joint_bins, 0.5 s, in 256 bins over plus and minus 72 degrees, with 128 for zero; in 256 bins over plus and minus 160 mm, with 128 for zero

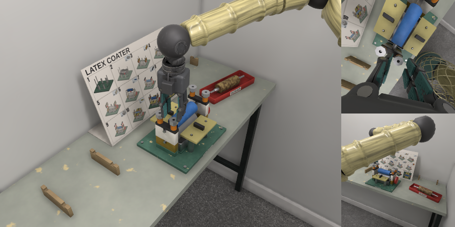R joints 126 53 56 110 -71 -80 141, 693 -283 208, 0 0 -100, -100 3 0, 36. Torso joints 604. Base. Camera 432 397 792, 29 -72 -63, -93 -37 0

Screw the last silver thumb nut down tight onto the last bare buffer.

135 130 134 128 135 118 109 173 128 128 128 128
